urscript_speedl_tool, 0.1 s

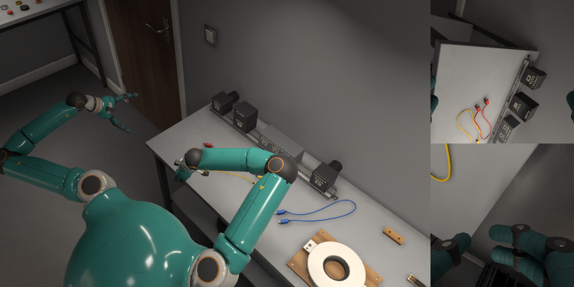R -134 1078 806, -30 86 41, -24 34 -91, 19, tips 0 -40 145, 12 -4 138, -12 -4 138. L -348 973 1034, 62 65 44, 29 -71 64, 126, tips 0 75 145, 12 -74 147, -12 -74 147. Base. Camera 1165, 0 75 66, 100 0 0

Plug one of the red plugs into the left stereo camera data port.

speedl(in_tool([0.000, 0.000, 0.000, 0.00, 0.00, 0.00]), a=5) # right
rq_move(216) # right
set_thumb([0.000, 0.000, 0.000]) # right
set_index([0.000, 0.000, 0.000]) # right
set_middle([0.000, 0.000, 0.000]) # right
speedl(in_tool([0.000, 0.000, 0.000, 0.00, 0.00, 0.00]), a=5) # left
rq_move(0) # left
set_thumb([0.000, 0.000, 0.000]) # left
set_index([0.000, 0.000, 0.000]) # left
set_middle([0.000, 0.000, 0.000]) # left
set_base([0.188, 0.153, -0.33])
